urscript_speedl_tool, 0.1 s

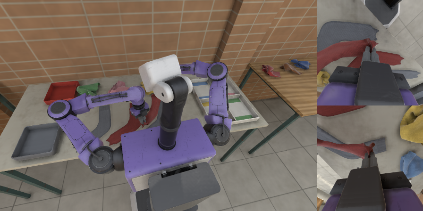R 12 729 728, 1 100 0, -13 0 99, 4. L -73 732 501, 12 99 -11, -74 1 -67, 6. Base. Camera 1667, 2 76 65, 100 -3 0

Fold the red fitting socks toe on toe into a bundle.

speedl(in_tool([0.164, -0.027, 0.013, 0.00, 0.00, 0.00]), a=5) # right
rq_move(252) # right
speedl(in_tool([-0.090, 0.143, -0.012, 0.00, 0.00, 0.00]), a=5) # left
rq_move(235) # left
set_base([0.000, 0.000, 0.00])
